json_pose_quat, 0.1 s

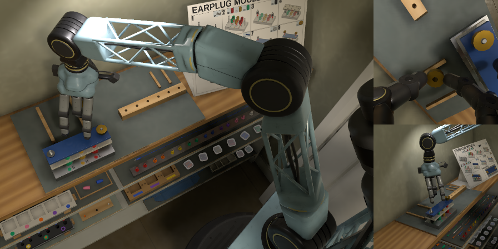R 731 162 119, 0 0 -100, -59 81 0, 23, tips 0 -25 175, 30 95 176, 0 21 177, -30 94 176. Camera 187 508 1108, 25 -44 -86, -74 -66 12
{"arm": {"position": [0.731, 0.162, 0.119], "rotation": [0.001, -0.312, 0.950, -0.001], "gripper": 0.023, "thumb": [0.000, -0.025, 0.175], "index": [0.030, 0.095, 0.176], "middle": [0.000, 0.021, 0.177], "ring": [-0.030, 0.094, 0.176]}}

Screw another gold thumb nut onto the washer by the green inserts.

{"arm": {"position": [0.726, 0.179, 0.126], "rotation": [-0.003, -0.384, 0.923, 0.001], "gripper": 0.008, "thumb": [0.000, -0.009, 0.169], "middle": [0.000, -0.002, 0.168], "ring": [-0.030, 0.094, 0.177]}}
